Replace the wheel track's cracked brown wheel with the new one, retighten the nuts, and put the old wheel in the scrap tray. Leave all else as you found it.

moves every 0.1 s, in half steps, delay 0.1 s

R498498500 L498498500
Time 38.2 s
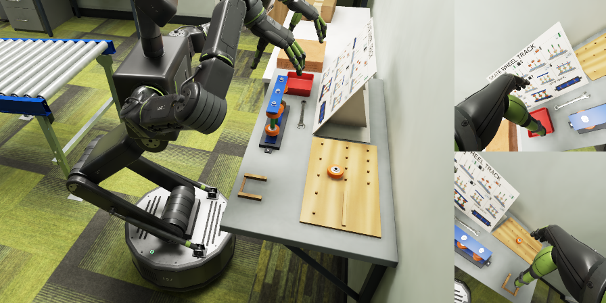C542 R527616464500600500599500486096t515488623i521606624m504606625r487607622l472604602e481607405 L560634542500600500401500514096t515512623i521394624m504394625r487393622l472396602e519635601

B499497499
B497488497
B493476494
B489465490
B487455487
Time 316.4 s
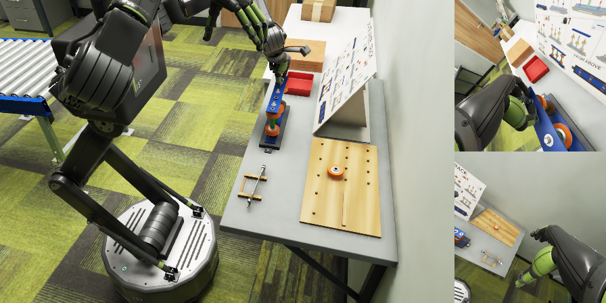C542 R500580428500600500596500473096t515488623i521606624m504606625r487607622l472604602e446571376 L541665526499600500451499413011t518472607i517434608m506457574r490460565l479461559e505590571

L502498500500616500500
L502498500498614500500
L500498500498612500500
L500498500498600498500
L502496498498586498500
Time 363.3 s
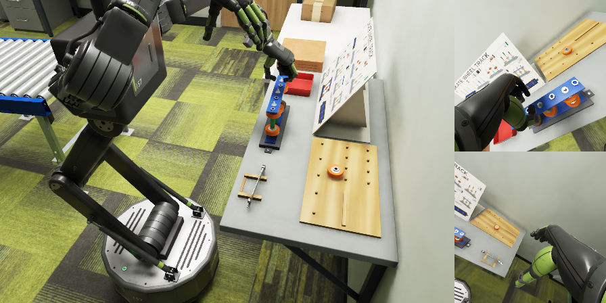C542 R500580428500600500596500473096t515488623i521606624m504606625r487607622l472604602e446570376 L537654508500600500404500527011t518471606i517435608m506457574r490460566l479461560e496602590

Lt500501501i500499502
Lt501507509i499491511m499499511
Lt501521517i501477517m498487533
Lt500530516i504466513m499456547
Lt499530508i504473505m501442537
Lt498520501i505487500m502458518
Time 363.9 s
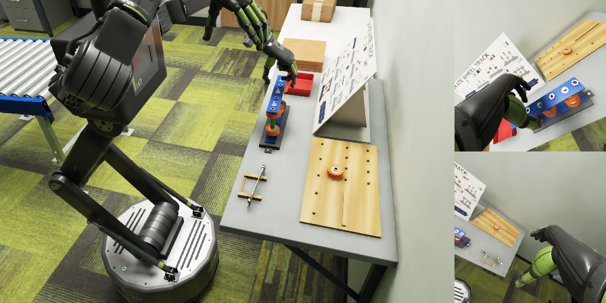C542 R500580428500600500596500473096t515488623i521606624m504606625r487607622l472604602e446570376 L537654508500600500404500526064t518496624i519404626m504431618r490460566l479461560e496602590

Lt497510499i504495499m501476502
Lt498505499m500490499
hold
Lt500497501i500504501m500503500
L494500497t500489501i500512501m500512500
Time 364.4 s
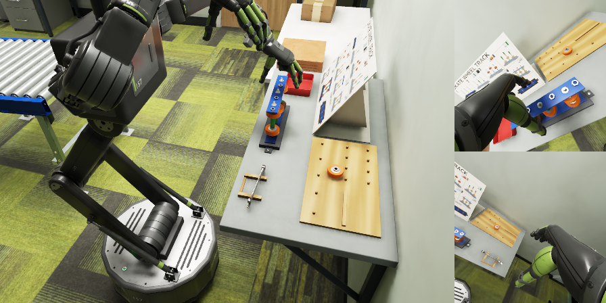C542 R500580428500600500596500473096t515488623i521606624m504606625r487607622l472604602e446570376 L537654508500600500404500526096t515512623i524395625m506394625r490460566l479461560e496602590

L491502494t500485501i500513501
Lt499488500i500510500m500511500
L494500497t499490500i500510500m500512500
Lt500488500i500510500m500512500
L498498500t500494500i500510500m500511500
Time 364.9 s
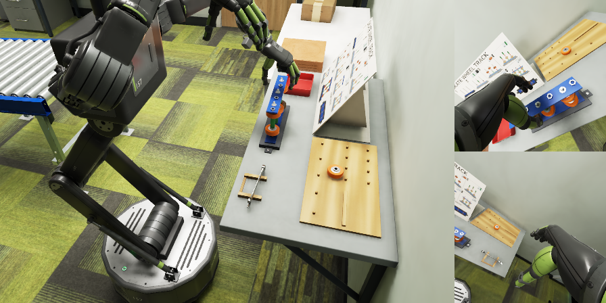C542 R500580428500600500596500473096t515488623i521606624m504606625r487607622l472604602e446570376 L536655507500600500404500526065t515494625i524413626m506413626r490460566l479461560e496602589

Lt500496500i500503500m500505500
Lt500497500i500503500m500503500
hold
Lt500499500m500502500
L498500500t501490499i500506499m500506499r500500498l500500498
L498514500t500497499i500503499m500502499r500499500l501500500
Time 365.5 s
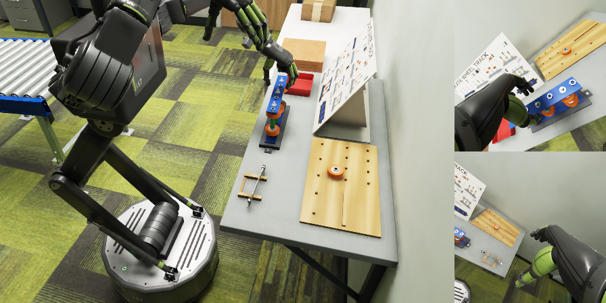C542 R500580428500600500596500473096t515488623i521606624m504606625r487607622l472604602e446570376 L536655507500600500404500526050t515486625i524421626m506421626r490460566l479461560e496602589

L496530499t499500500i500499500m500499500r500500501
L496536499t499504500i500497500r500500501l500500501
L496534499
L496520499
hold
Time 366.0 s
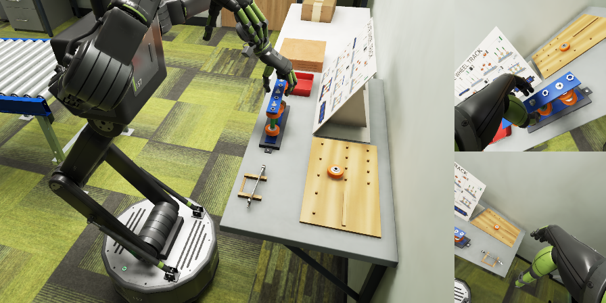C542 R500580428500600500596500473096t515488623i521606624m504606625r487607622l472604602e446570376 L536663507500600500404500526047t515484624i524422625m506422625r490460566l479461560e497605589

hold
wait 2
Lt500495500i500505500m500505500
hold
Lt500495500m500505500
L498498500t500496500i500504500m500505500
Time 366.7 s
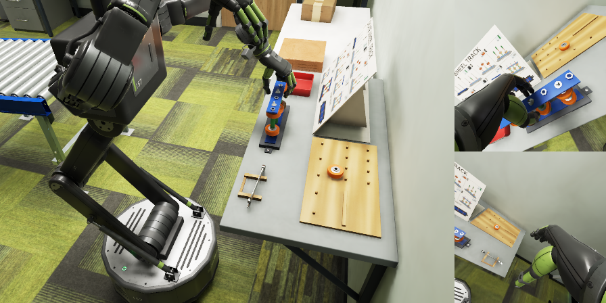C542 R500580428500600500596500473096t515488623i521606624m504606625r487607622l472604602e446570376 L536663507500600500404500526041t515481624i524425625m506426625r490460566l478461560e497606589

Lt500497500i500504500m500505500
Lt500497500i500504500m501500500
L498498500502502500500t500496500i500499500
Lt500499500i500501500m500503499
L496498499500500500500t501495499i500503499m500505499r500500498l500500498
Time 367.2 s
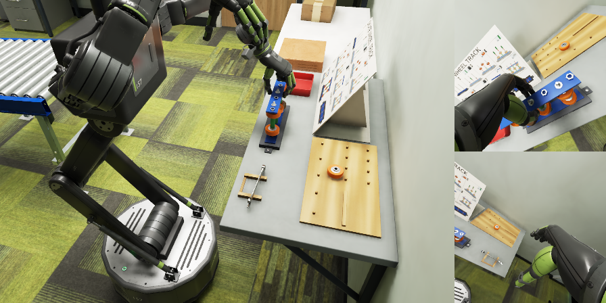C542 R500580428500600500596500473096t515488623i521606624m504606625r487607622l472604602e446570376 L536663507500600500404500527034t515478624i524429625m507428626r490460566l478461560e497605589

Lt501493498i500505499m499507498r500500497l501500497
Lr500500497
Li499504500r500500497l501499497
Lr500500497
Lr500500497l500500498
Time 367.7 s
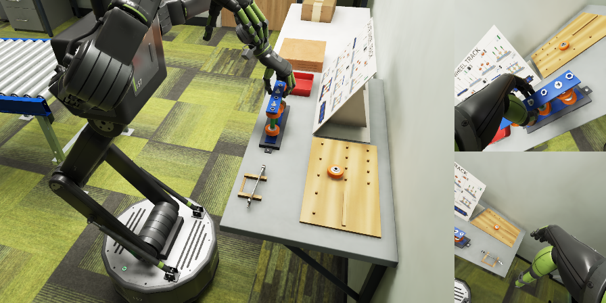C542 R500580428500600500596500473096t515488623i521606624m504606625r487607622l472604602e446570376 L536663507500600500404500527032t515477624i524429625m506430625r490460563l479461556e497606589

Lm500506499r500500497l500500498
hold
Lr500499497l500499498
L498496500
L498492500
L498490500t500493499m500506498r500499499l500499499
